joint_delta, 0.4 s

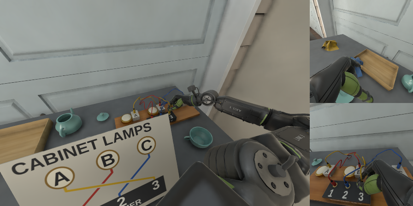R joints 112 114 -121 118 -89 32 -138, 387 -419 90, 31 62 -72, 89 -46 -1, 0, tips 16 40 123, 17 50 124, 7 43 69, -10 40 61, -21 40 55. L joints 83 95 -73 117 75 -48 83, 478 399 225, 43 -55 -72, -77 -63 1, 64, tips 15 7 124, 15 -100 125, 6 -43 74, -10 -40 66, -21 -39 59. Torso joints 344. Base. Head -40 40. Camera 84 -54 523, 59 -49 -64, -64 -77 0

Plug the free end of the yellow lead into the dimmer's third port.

R501501476491504481481500t501507498i501495498m500500495r500501496l500500497 L501499501500499498501499t499500500i500499500m500500500r500500500l500500500 B500500500
